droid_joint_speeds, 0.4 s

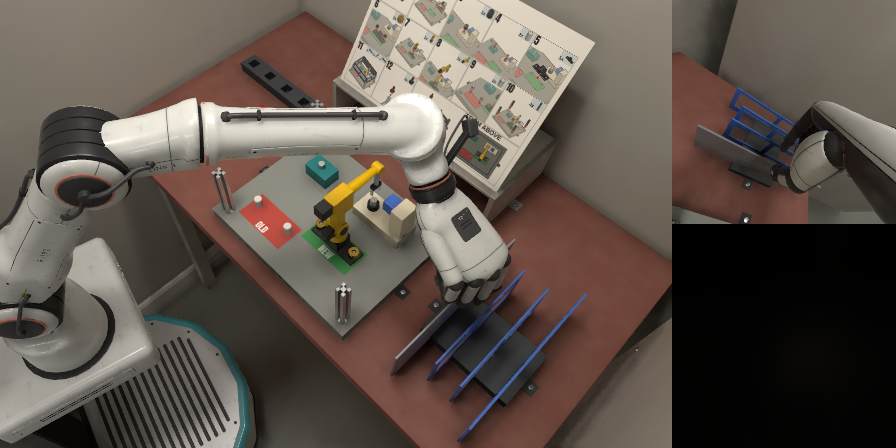R joints 20 29 72 -61 77 54, 673 -353 148, -2 -5 -100, 12 -99 5, 13, tips 21 42 176, 21 92 178, 9 61 105, -14 57 94, -30 55 84. Torso joints 425. Base. Camera 288 -578 956, 28 45 -85, 85 -53 0

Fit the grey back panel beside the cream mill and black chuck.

[0.01, 0.02, 0.04, 0.00, -0.07, 0.08, 0.90, 0.000, 0.000, 0.000, 0.000, 0.000, 0.000, 0.000, 0.000, 0.000, 0.000, 0.000, 0.000, 0.000, 0.000, 0.000, 0.000, 0.000, 0.000, 0.000]
